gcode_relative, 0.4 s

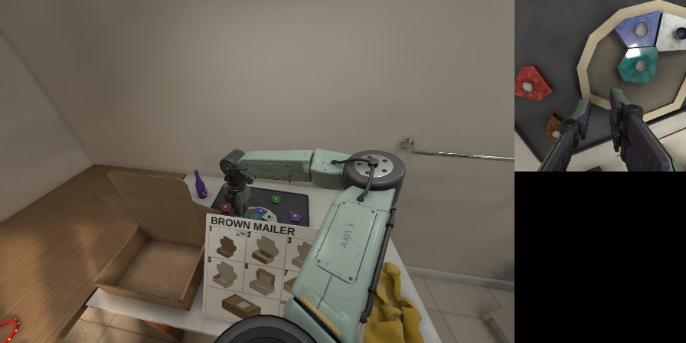R 677 130 806, 0 0 -100, -52 -85 0, 22. Base. Camera 242 9 1361, 79 8 -61, 11 -99 0

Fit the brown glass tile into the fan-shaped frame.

G91 G1 X-14.2 Y68.7 Z-1.7 A0.2 B0.1 C-3.6 S22.3
